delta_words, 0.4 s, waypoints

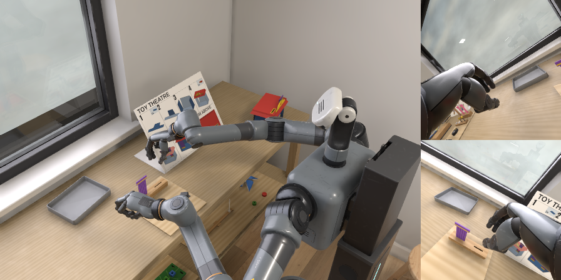R -203 1020 1208, -18 97 -19, -82 -4 57, 26, tips 17 26 124, 25 68 125, 6 68 124, -13 40 66. L -263 1004 922, -55 81 20, 76 58 -28, 25, tips 17 -26 124, 25 -67 124, 6 -67 124, -13 -40 67. Base. Camera 1196, 0 61 79, 100 0 0

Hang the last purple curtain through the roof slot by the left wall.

R left 55 down 13 near 52 cw 1 close 1t500500500i500500500m500500501r500501499 L right 0 tipaway 0 close 1t500500500i500500500r500500500 B500500500
